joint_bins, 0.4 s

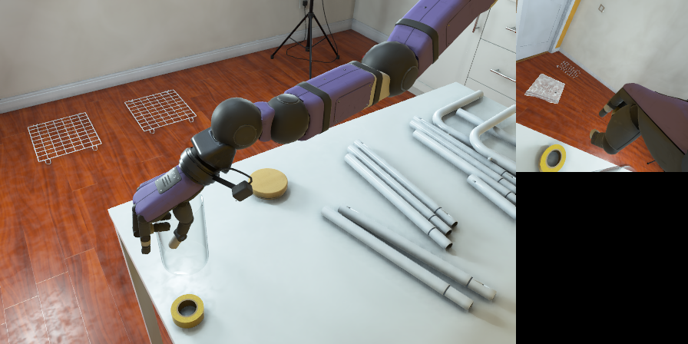R joints -8 56 42 18 -51 -3, 797 62 987, 15 -2 -99, 98 -13 16, 12, tips 15 25 122, 15 69 123, 6 36 87, -9 31 78, -19 32 70. Torso joints 380. Camera 914 550 1529, -41 -66 -63, -85 52 0

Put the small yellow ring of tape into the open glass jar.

128 128 129 128 127 128 34 128 128 128 128 128 128 128 128 128 128 128 128 128 128 128 124
